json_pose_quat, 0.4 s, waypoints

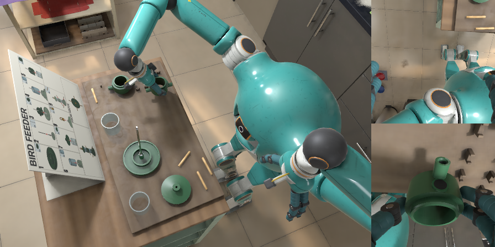R 386 -272 77, -46 -7 -88, 16 -99 -1, 61, tips 0 -38 146, 12 40 147, -12 39 147. L 262 265 314, 0 0 -100, 0 -100 0, 126, tips 0 75 145, 12 -74 147, -12 -74 147. Base. Camera 597 357 1019, -23 -41 -88, -93 37 7
{"right": {"position": [0.386, -0.272, 0.077], "rotation": [0.016, 0.967, 0.076, -0.241], "gripper": 0.061, "thumb": [0.000, -0.038, 0.146], "index": [0.012, 0.040, 0.147], "middle": [-0.012, 0.039, 0.147]}, "left": {"position": [0.262, 0.265, 0.314], "rotation": [0.001, 1.000, 0.001, 0.001], "gripper": 0.126, "thumb": [0.000, 0.075, 0.145], "index": [0.012, -0.074, 0.147], "middle": [-0.012, -0.074, 0.147]}, "base": [0.000, 0.000, 0.000]}

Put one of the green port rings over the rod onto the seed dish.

{"right": {"position": [0.385, -0.274, 0.091], "rotation": [0.014, 0.968, 0.075, -0.240], "gripper": 0.046, "thumb": [0.000, -0.025, 0.143], "index": [0.012, 0.034, 0.146], "middle": [-0.012, 0.022, 0.144]}, "left": {"position": [0.262, 0.264, 0.314]}}
